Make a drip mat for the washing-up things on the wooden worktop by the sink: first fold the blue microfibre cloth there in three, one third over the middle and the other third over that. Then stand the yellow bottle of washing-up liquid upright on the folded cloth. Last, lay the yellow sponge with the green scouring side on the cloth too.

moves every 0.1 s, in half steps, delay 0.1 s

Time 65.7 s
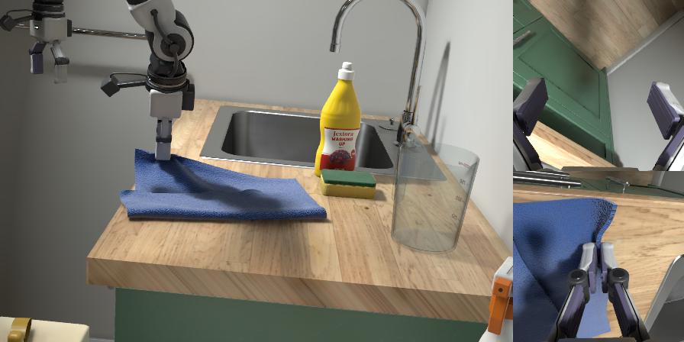C518 R467585539496595531488469594003e428476485 L394575619500600500433500574096e346476574

R504472460507500501500
R502476456
R502482453498500501500
R505484454
R504488457495500498500
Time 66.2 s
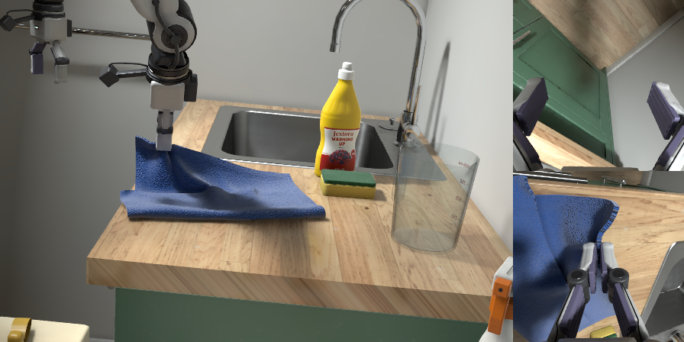C518 R468579529495593536488463592003e431472470 L394575618500600500433500574096e346476574

R504488461
R500492475
R499496489
hold
hold
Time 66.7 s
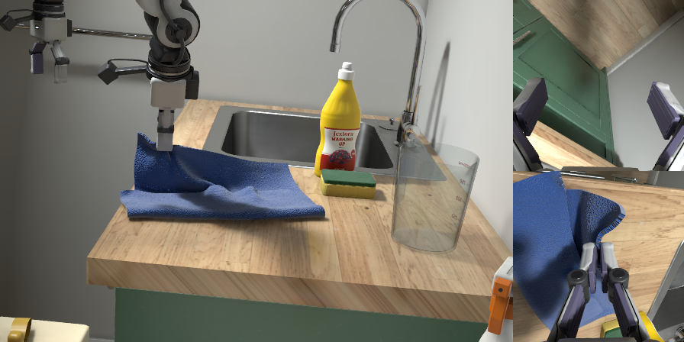C518 R469577522495594534488465593003e433470462 L394575618500600500433500574096e346476574

hold
hold
R496498497
hold
hold
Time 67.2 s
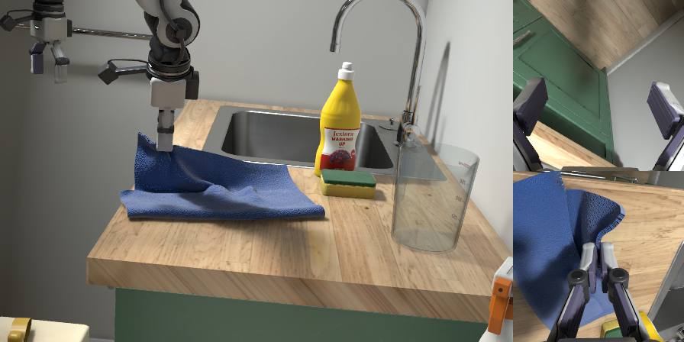C518 R469577522495594534488466593003e433470462 L394575618500600500433500574096e346476574

hold
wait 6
R501502481496500500500
R503508462493500499500
R505514445489500497500
R506520438486500496500
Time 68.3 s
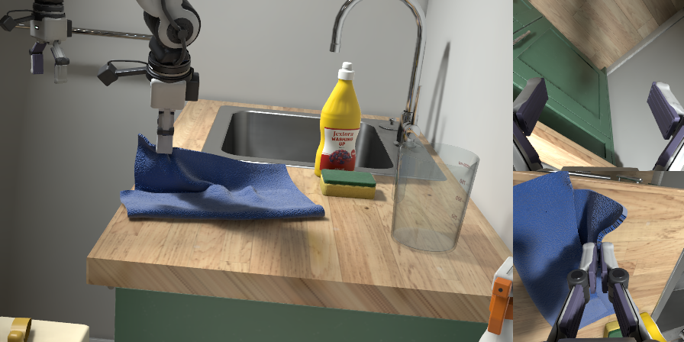C518 R469578519495595532488468594003e434470459 L394575619500600500433500574096e346476574

R506524438483500498500
R504530444481500499500
R504536448480500497500
R503542455478500496500
R502540465478502496500
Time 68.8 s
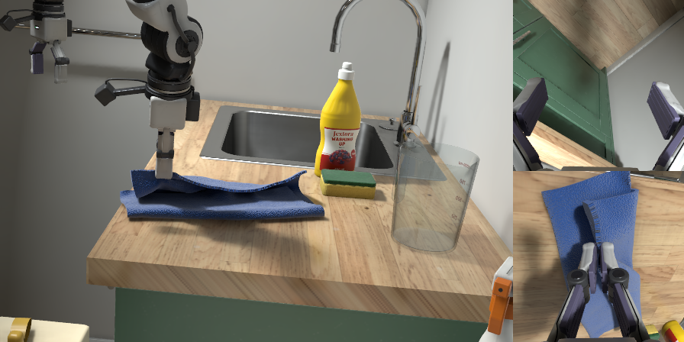C518 R471585505497598521487479597003e440473451 L394575618500600500433500574096e346476575

R500534475480500497500
R500520487
R499506494495500498500
hold
R496498497
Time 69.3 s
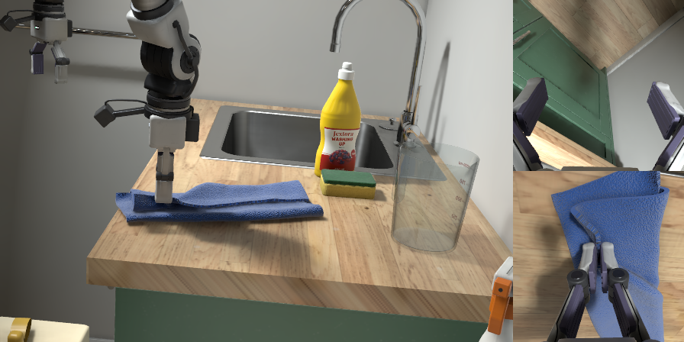C518 R472591500499600509487491599003e443476455 L394575619500600500433500574096e346476574

hold
hold
R497498499500500500519
hold
hold
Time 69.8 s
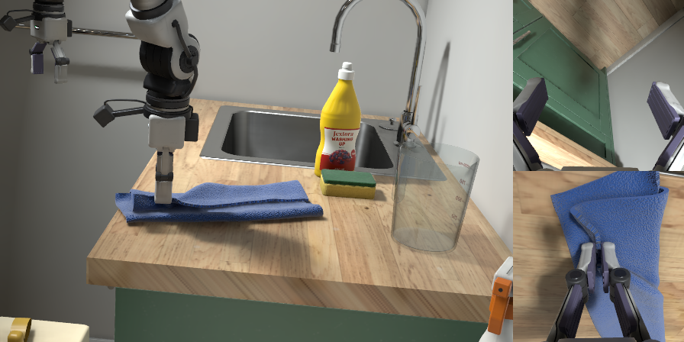C518 R472591500499600509487491599011e443476455 L394575618500600500433500574096e346476574

hold
R499498498500500500503
R499494498
R499480498
R498456501
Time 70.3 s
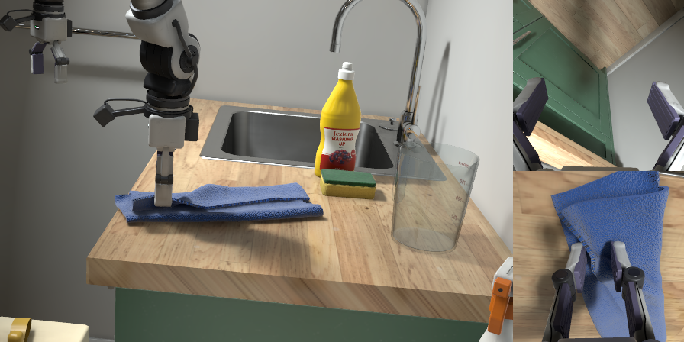C518 R472591500499600509487491599025e443475455 L394575618500600500433500574096e346476574

R518444509499498498507
R552448522497496499500
R584466535496494500500
R604488542496492500500
R609500544495492498500
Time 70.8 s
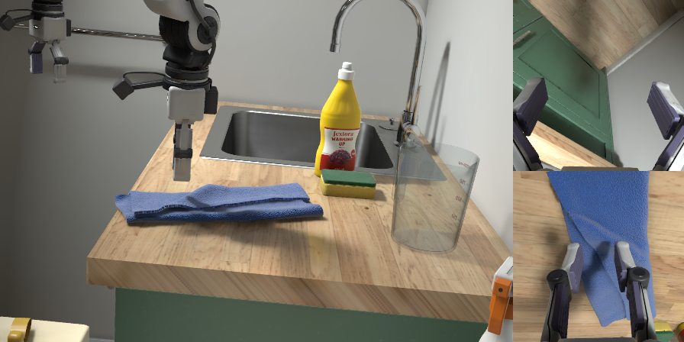C518 R480581503499600507485493599032e441474455 L394575618500600500433500574096e346476574

R609504544495492498500
R607502543494492497500
R607502543495490496500
R608506545495490496500
R609510544495490496500
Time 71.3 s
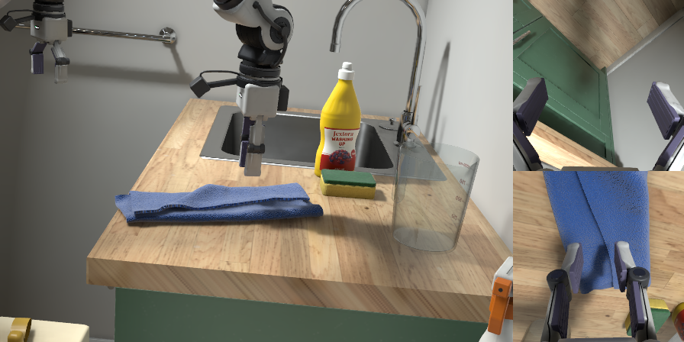C518 R507581514498600502478498598032e453488470 L394575618500600500433500574096e346476574

R588522535
R554538521498496496500
R520540508
R503522501
hold
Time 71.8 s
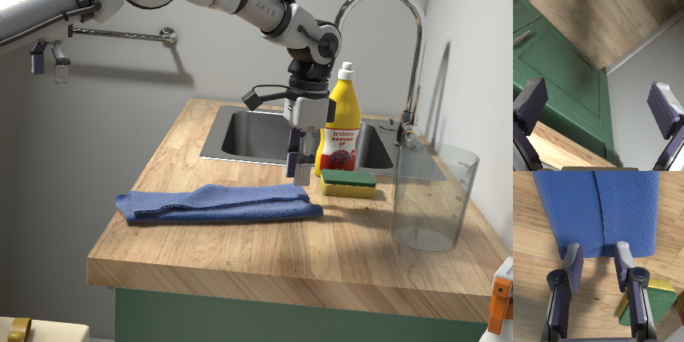C518 R525587522499600499473500596032e462507481 L395575619500600500433500574096e346476574

hold
hold
R501500502500494500504
R501502502500486500500
R502502504503476501500
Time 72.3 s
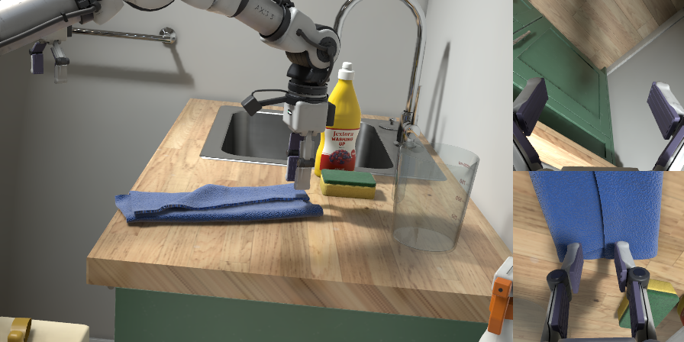C518 R525588522500600500472500596033e462508481 L394575618500600500433500574096e346476574

R503502505503468501500
R505502504503462501500
R506504506501460502500
R507504505503460501500
R506504506503460501500
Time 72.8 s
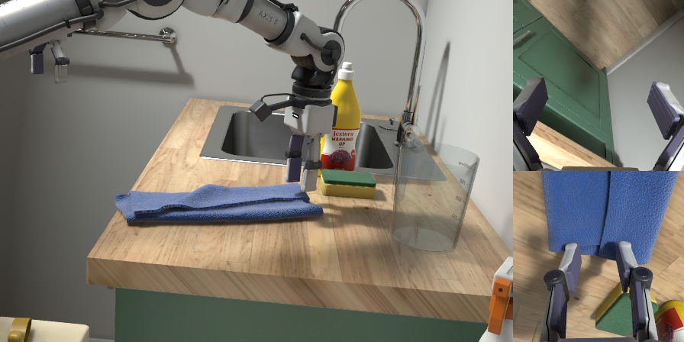C518 R527589523499600501448499585036e463511482 L394575618500600500433500574096e346476574

R505502504503460501500
R505502504501460502500
R505502504503460501500
R506504506503460501500
R505506504503462501500
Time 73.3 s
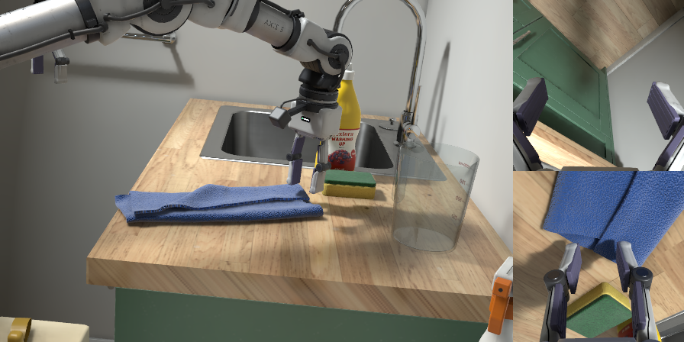C518 R529590525497600502422496563036e465516484 L394575618500600500433500574096e346476574

R502506504501464502500
R501510502500474500500
R501516502500484500500
R501526502502492499500
R498530501
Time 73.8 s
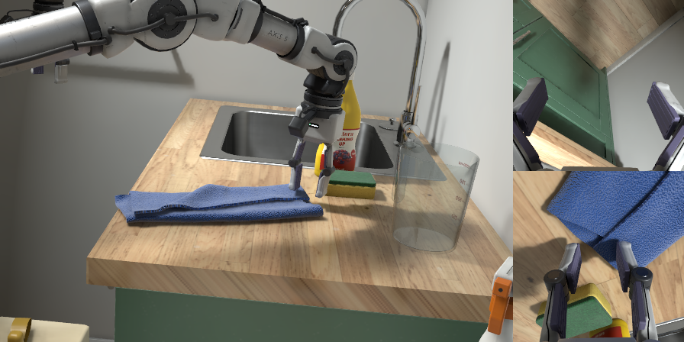C518 R531593526495600502409495541036e466521485 L394575618500600500433500574096e346476574

R496520497
hold
hold
R497502499
hold
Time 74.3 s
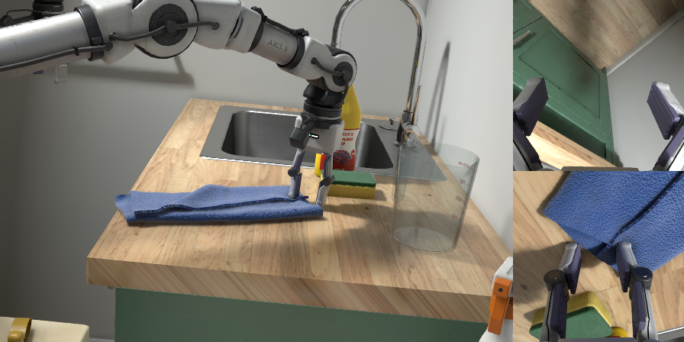C518 R531597526495600503408495539036e467523485 L394575618500600500433500574096e346476574

hold
hold
R493502499500500500490
R489502501500500500490
R488500502499502498490
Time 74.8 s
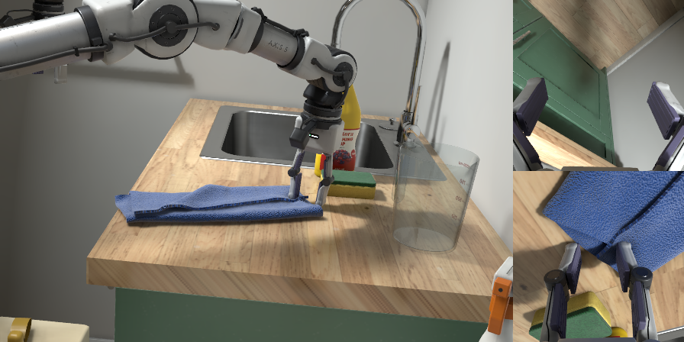C518 R530597526495600503408494539032e467524486 L394575618500600500433500574096e346476574

R489500501499502498490
R488500502500500500490
R488500502500500500492
R488500502500500500492
R489500501
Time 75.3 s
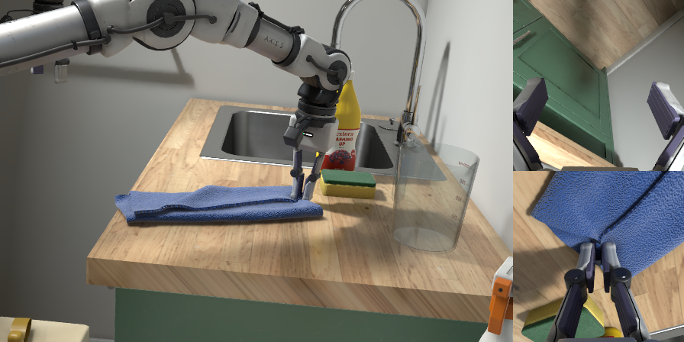C518 R528597527495600502408494539006e466521486 L394575618500600500433500574096e346476574

R491500500500500500495
hold
R496498500
R497496499
R496484500
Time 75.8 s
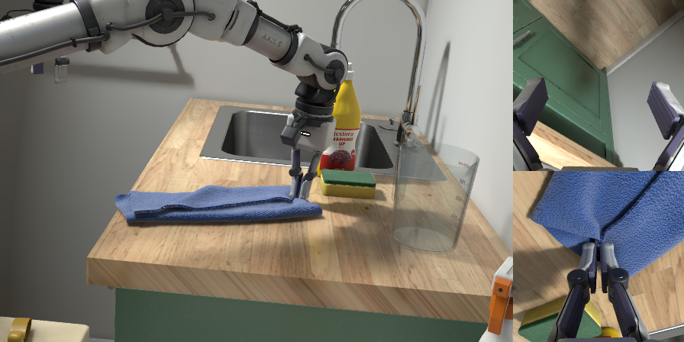C518 R527596528495600502408494539003e465520486 L394575618500600500433500574096e346476574

R492472502
R491462505
R491462505
R494474501
R496488500
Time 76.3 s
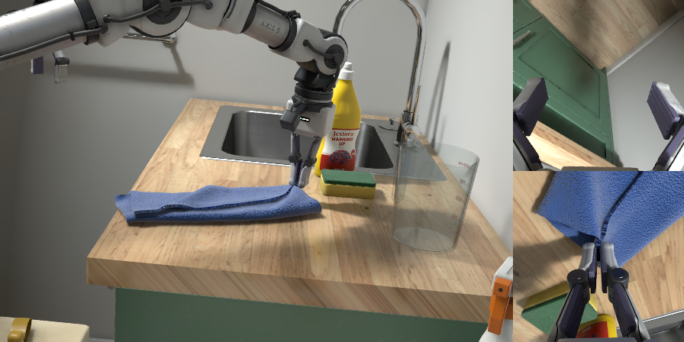C518 R526590528495600502408494539003e464517486 L394575618500600500433500574096e346476574

hold
hold
hold
R498498496
R501496486
R507494471
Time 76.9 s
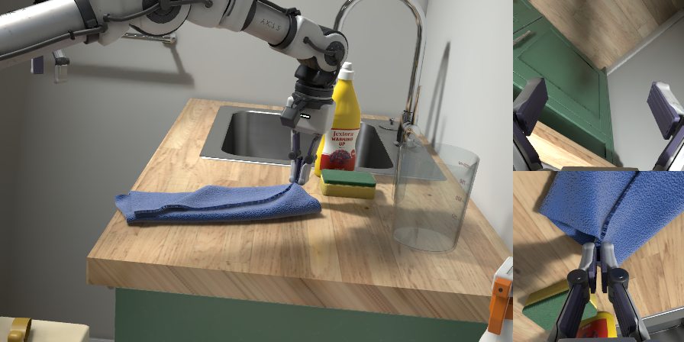C518 R527589528495600502408494539003e464516486 L394575618500600500433500574096e346476574

R512494462
R515496460
R514502463
R514506463
R511512465
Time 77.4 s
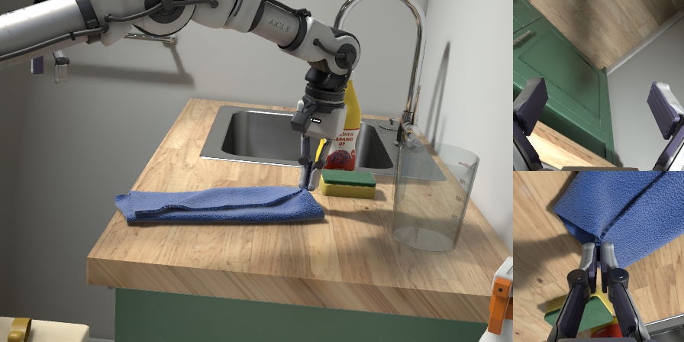C518 R530589520495600503408494539003e466515481 L394575618500600500433500574096e346476574

R510510468499500498500
R505506479
hold
hold
R496498500
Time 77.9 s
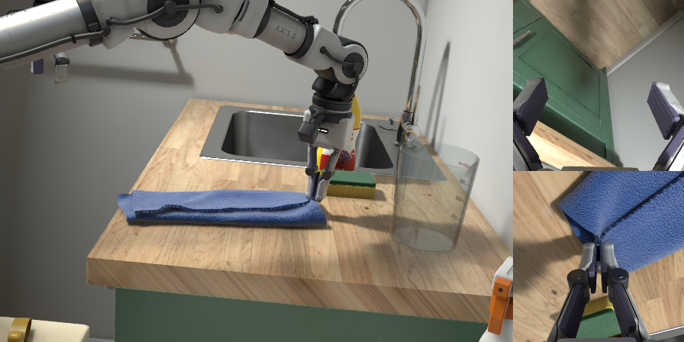C518 R533591515495600502408495539003e468516477 L394575618500600500433500574096e346476574

hold
hold
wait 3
R492482502
R491466505
R490454507
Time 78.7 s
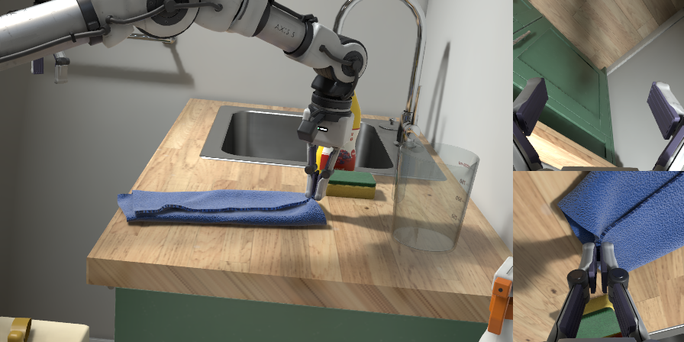C518 R532590515495600502408495539003e467515477 L395575618500600500433500574096e346476574

R489456506
R491460496
R495468482
R502486470
R505502463
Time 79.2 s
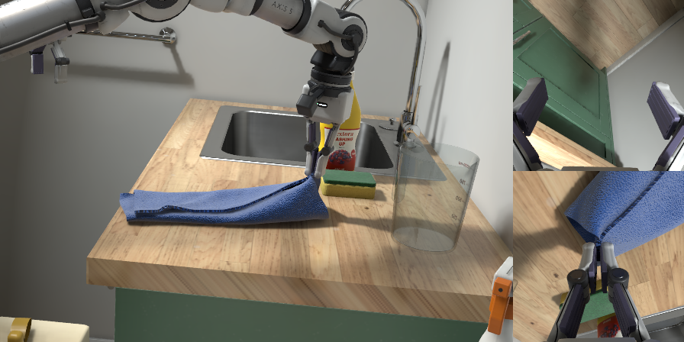C518 R531581514495600502408495539003e465510476 L394575619500600500433500574096e346476574

R509516461
R509522461
R508528468
R507530474
R505534479
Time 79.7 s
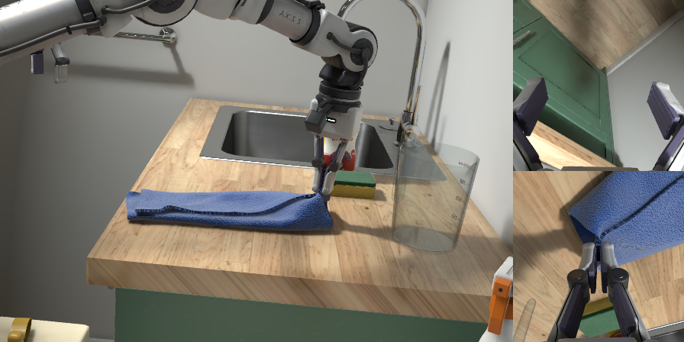C518 R534586506495600502408495539003e468510471 L394575618500600500433500574096e346476574

R505530484
R502520492
hold
hold
hold
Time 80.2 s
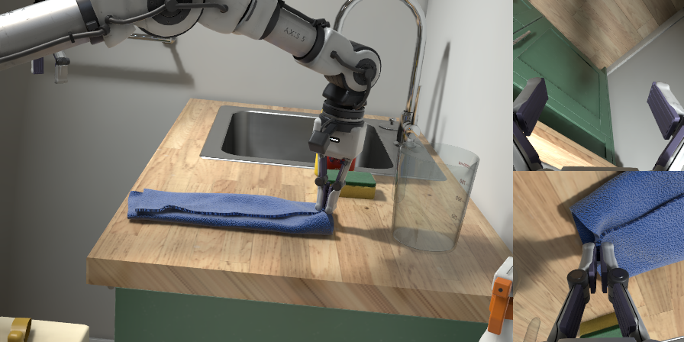C518 R536592503495600502408495539003e470514469 L395575618500600500433500574096e346476574

hold
hold
R497500499500500500513
R496502497500500500521
hold
hold
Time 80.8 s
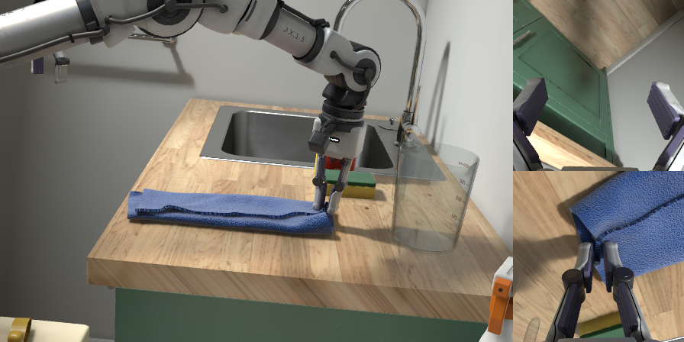C518 R536592503495600502408495539019e470514469 L394575618500600500433500574096e346476574

hold
hold
R496494500
R496486502
R496464502500500500503
R495444503500502500540
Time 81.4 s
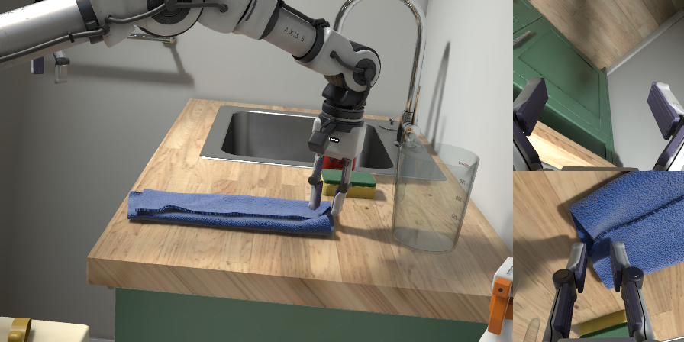C518 R536591503495600502408495539024e469513469 L395575618500600500433500574096e346476574

R491444509502512495540
R488456520504522491540
R485472524505530488500
R486480525507536487500
R487486527509538486500
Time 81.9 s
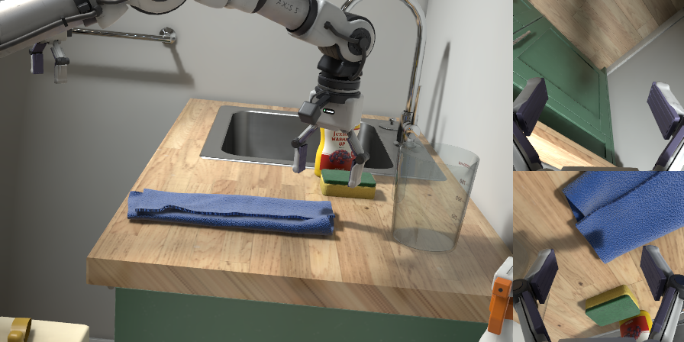C518 R534581507500600505414498550081e466506468 L394575618500600500433500574096e346476574

R487488527509538486500
R487488527508536485500
R485488528508536485500
R486488530508536485500
R486488530509536486500
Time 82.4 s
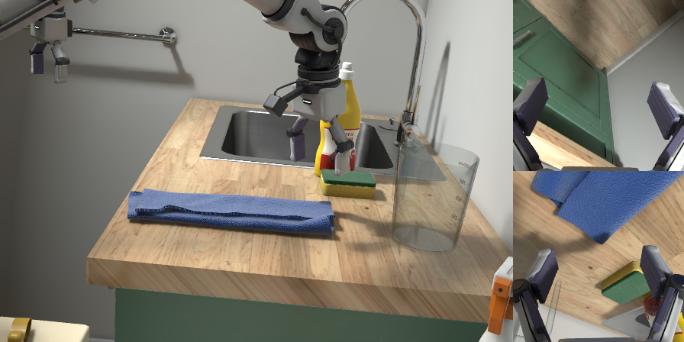C518 R532578513515599509434503575082e460497469 L394575618500600500433500574096e346476574

R487488527509536486500
R485490528509536486500
R485490528509536486500
R485488528508538485500
R487488527508538485500
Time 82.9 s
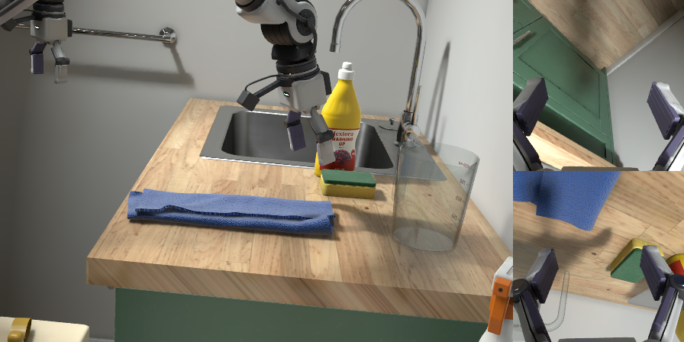C518 R529576521529595509460504592082e455492473 L394575618500600500433500574096e346476574

R488490529506536486500
R488492529509536486500
R489492531508534485500
R488490541507522476500
R485488553506508468500
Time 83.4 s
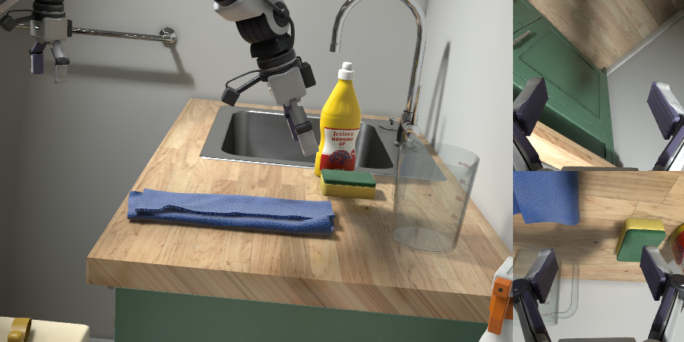C518 R527574528542591503491501600082e448490481 L394575619500600500433500574096e346476574

R483488561504498461500
R483486566504496460500
R484488567504494460500
R485490567504494461500
R487492566504494460500
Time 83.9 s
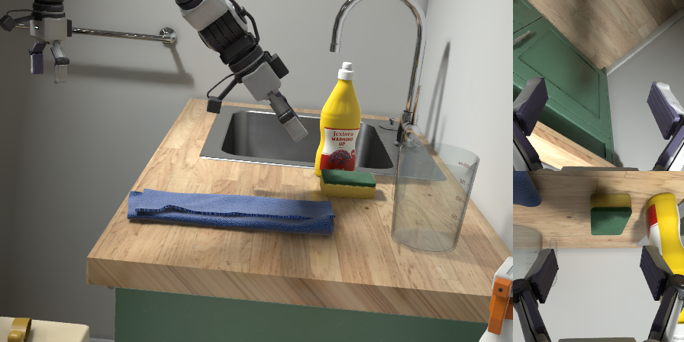C518 R524572543568574505493500600082e438489494 L394575619500600500433500574096e346476574

R487490566505494459500
R487488566505494459500
R489490565504494461500
R497492558504496464500
R507494551504496469500
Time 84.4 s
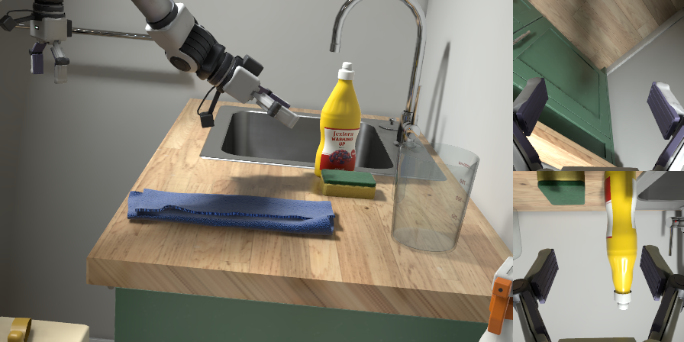C518 R521570559587548511488500599082e429496508 L394575619500600500433500574096e346476574

R527500533502496478500
R538502516502498490500
R532502501
R514500497
hold
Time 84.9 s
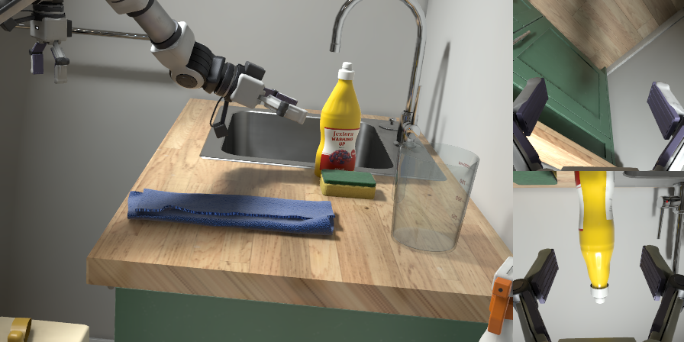C518 R527570567593534513486500599082e432505512 L394575619500600500433500574096e346476574

hold
hold
hold
hold
R503500496
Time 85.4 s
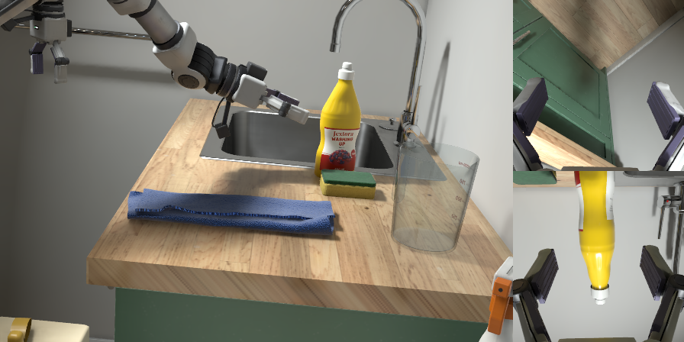C518 R527570567593534513486500599081e432505512 L394575619500600500433500574096e346476574

hold
hold
hold
R515498499
R534498500
R551500502
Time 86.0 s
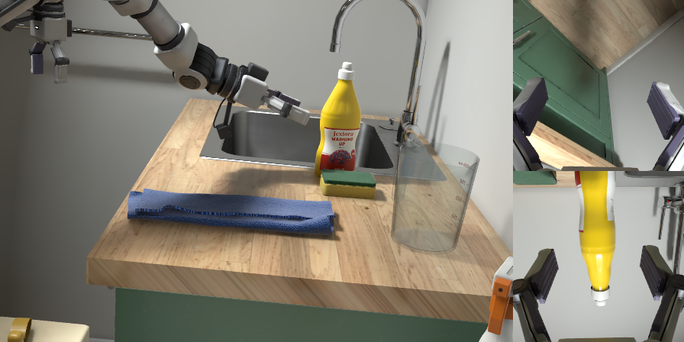C518 R528570567593534513486500599082e434506512 L394575619500600500433500574096e346476574

R555500505
R556498504
R555498505
R548498504
R539498504502498499500
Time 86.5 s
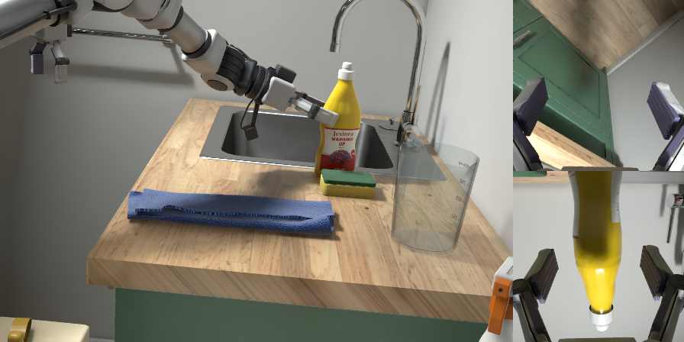C518 R542571569593535513486500599082e443514510 L394575619500600500433500574096e346476574

R522498502
R506498499
hold
R496496497500500500478
hold
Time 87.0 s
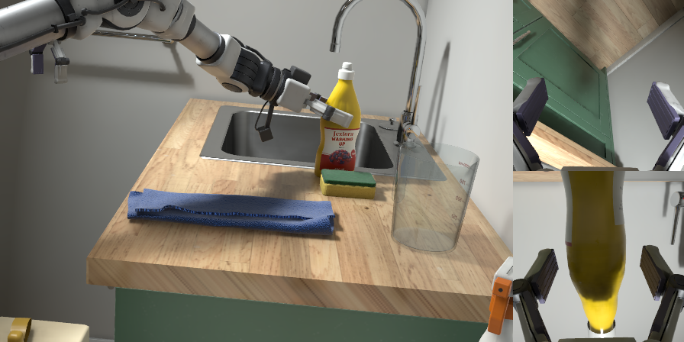C518 R547571570593534514485500599082e446519510 L394575619500600500433500574096e346476574

hold
hold
R496498497500500500486
hold
hold
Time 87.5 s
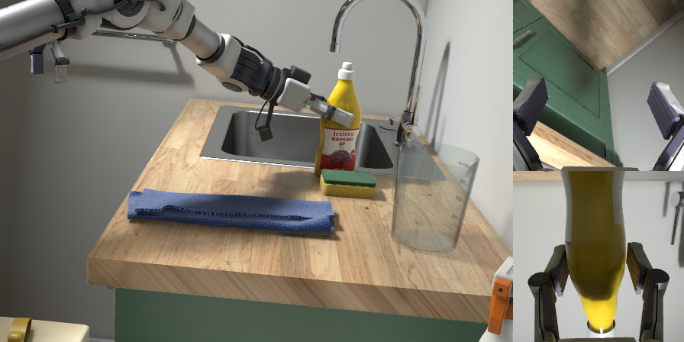C518 R547571570593535514486500599050e446519510 L394575619500600500433500574096e346476574

hold
R498498496502500499490
R498498496502500499490
R498498496500500500490
hold
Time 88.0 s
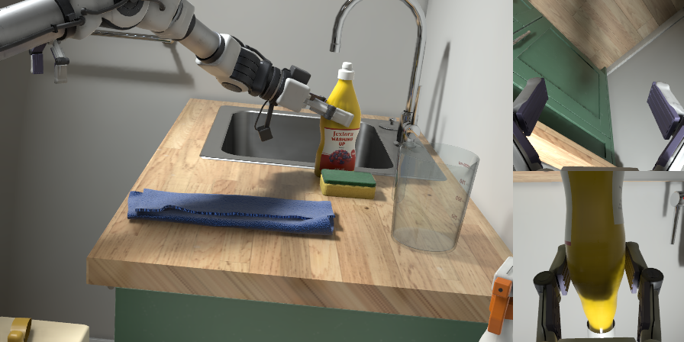C518 R547571570593534514486500599049e446519510 L394575619500600500433500574096e346476574

R498494496
R496478497
R494460497
R479442495501500497500
R466438491
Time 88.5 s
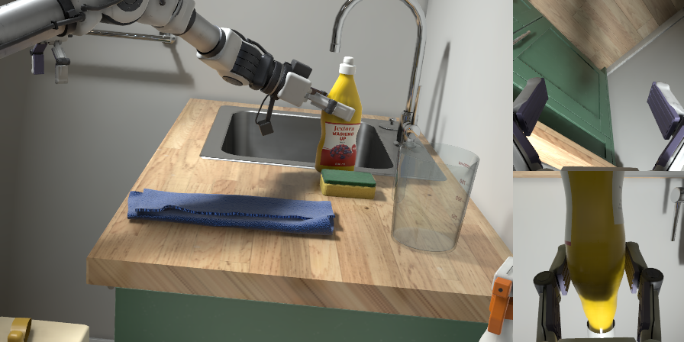C518 R547567570593535514486500599049e446517509 L395575619500600500433500574096e346476574

R459442490
R461454491
R474472493
hold
hold
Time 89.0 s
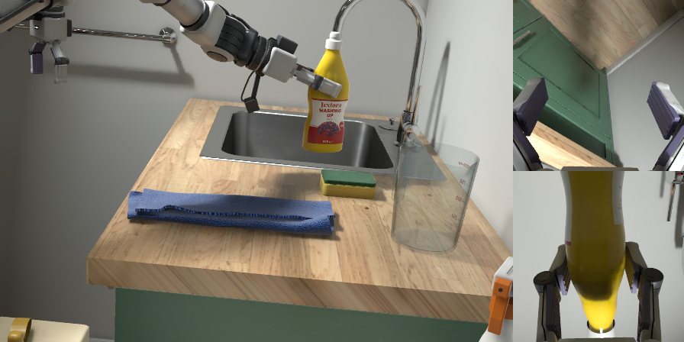C518 R539557568593534514485500599049e439506508 L394575619500600500433500574096e346476574

hold
hold
hold
hold
R495494498
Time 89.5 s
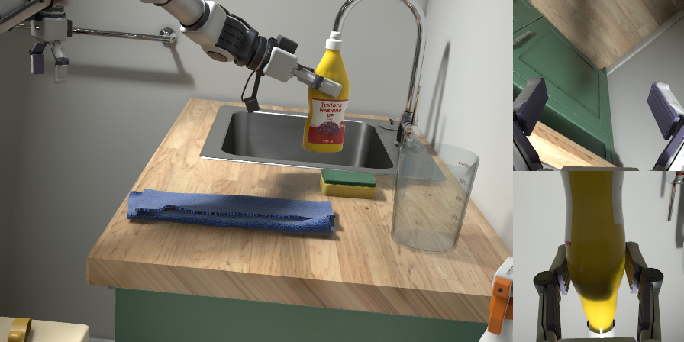C518 R540557568593534514486500599049e439505508 L394575619500600500433500574096e346476574

R495494498
hold
R495494496
hold
hold
R490496481
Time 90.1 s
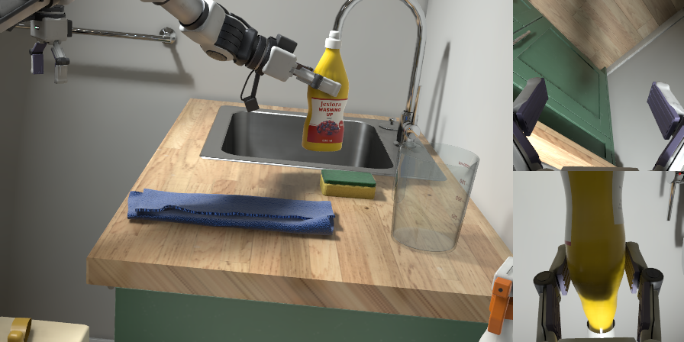C518 R539557568593534514486500599049e439505508 L394575619500600500433500574096e346476574

R483496459
R473494428500502500500
R467494409500504500500
R463494395500506500500
R462496394
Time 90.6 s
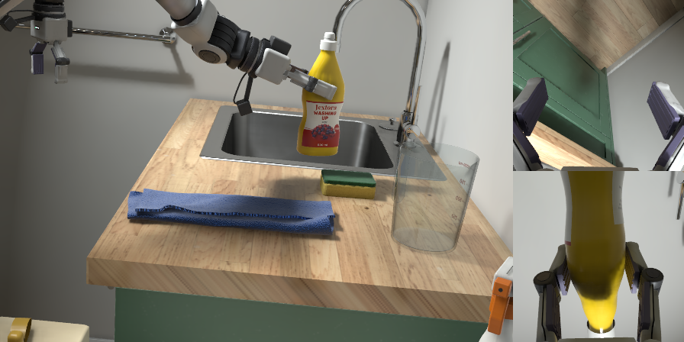C518 R535557557593534513486500599049e436496502 L394575619500600500433500574096e346476574

R462498394500506500500
R463498395
R464498394500506500500
R463496393
R463496395500506500500
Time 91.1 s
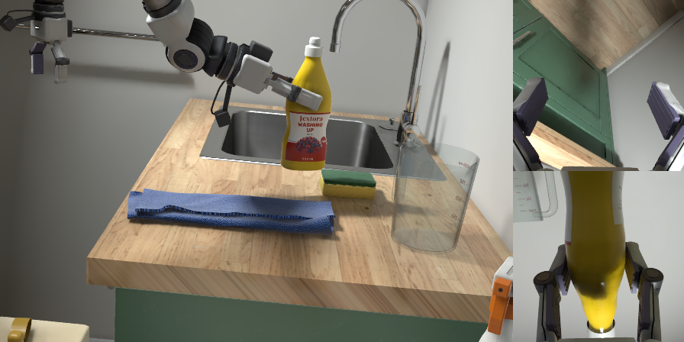C518 R526556532594534511489500599049e434482488 L394575619500600500433500574096e346476574

R463498400
R468506413500506500500
R475516432
R486524456
R491528475
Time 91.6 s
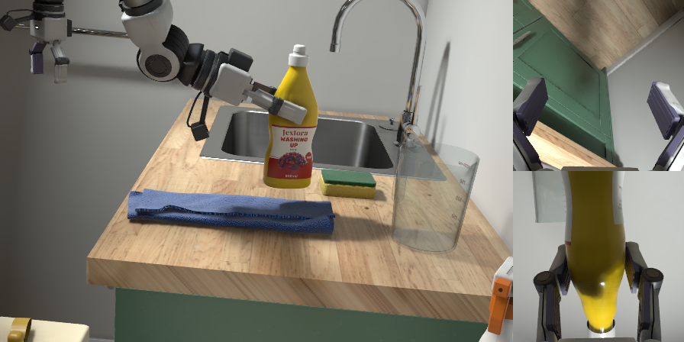C518 R519558510594534508492499600049e436475472 L394575618500600500433500574096e346476574

R493532488
R494534494
R495532498
R497528499
R496516500
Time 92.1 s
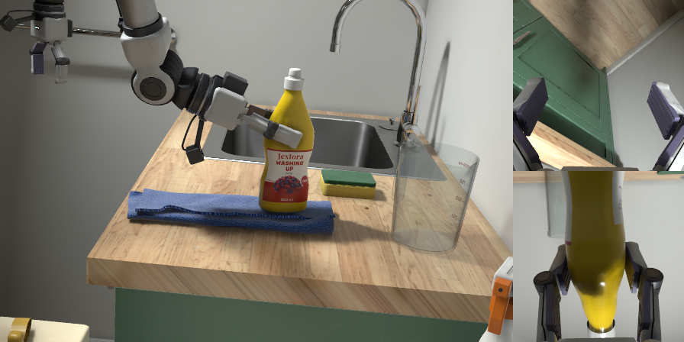C518 R518566507594534507492499600049e442479473 L395575619500600500433500574096e346476574

hold
hold
R499502498
hold
R499502498499500503510
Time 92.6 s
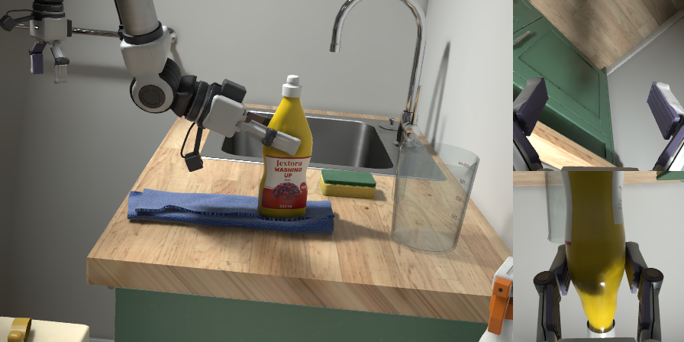C518 R518568507594533507492500600049e443481474 L394575618500600500433500574096e346476574

R499502498498500501506
R499500498500500500500
hold
hold
hold
